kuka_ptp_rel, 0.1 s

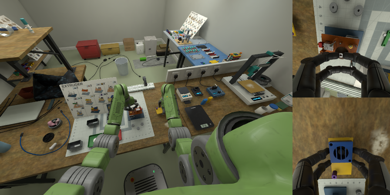R joints 14 -2 46 58 135 127 -54, 514 -301 43, 0 0 -100, -100 7 0, 54, tips 18 -35 146, 18 35 146, -18 35 146, -18 -35 146. L joints -22 24 20 64 148 119 75, 585 -47 92, 11 -20 -97, -1 98 -20, 6, tips 18 10 131, 18 -12 131, -18 -6 129, -18 6 129. Torso joints 847. Base. Camera 108 -24 789, 60 -18 -78, -29 -96 0

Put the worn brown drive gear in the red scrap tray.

R: GRIP(38.5)
L: PTP_REL {A1 -0.07, A2 -0.17, A3 0.42, A4 0.26, A5 -0.43, A6 0.74, A7 -0.28}
L: GRIP(0.0)
